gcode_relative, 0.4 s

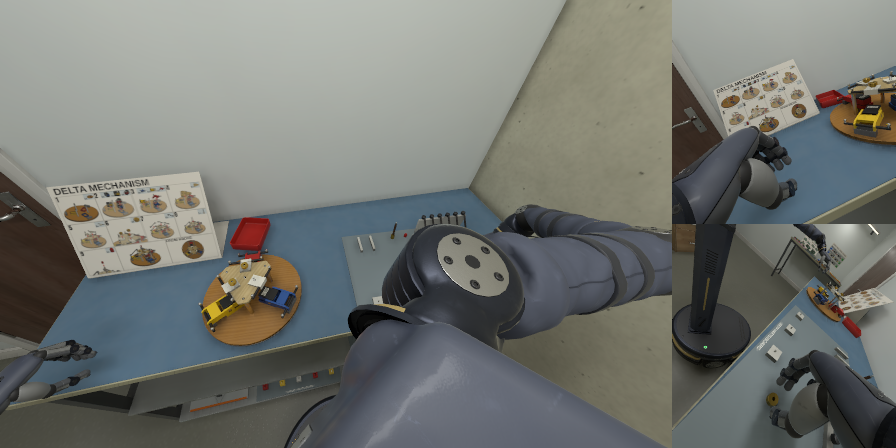R -33 -630 45, 0 0 -100, 66 75 0, 30, tips 15 24 124, 23 69 125, 6 69 125, -10 40 66, -21 39 59. L 612 143 101, -1 -47 -88, -68 65 -34, 20, tips 15 -30 124, 21 -64 126, 4 -64 125, -12 -65 122, -27 -67 110. Base. Head -55 46. Camera 96 -66 660, 40 -57 -72, -82 -57 0

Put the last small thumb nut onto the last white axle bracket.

T1 G91 G1 X-0.2 Y0.0 Z-18.5 A0.0 B0.0 C0.0 S29.9
T2 G91 G1 X0.0 Y0.0 Z0.0 A0.0 B0.0 C0.0 S19.4
